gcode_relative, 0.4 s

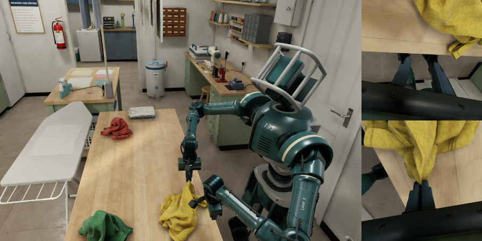R 410 -98 949, 0 0 -100, 100 -8 0, 4. L 361 158 984, -15 -28 -95, -2 -96 28, 40. Base. Camera 636 864 1790, -16 -88 -46, -99 17 2

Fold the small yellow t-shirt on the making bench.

T1 G91 G1 X0.0 Y0.0 Z0.0 A0.0 B0.0 C0.0 S5.2
T2 G91 G1 X1.5 Y-52.0 Z14.4 A7.2 B-3.7 C-7.0 S39.7
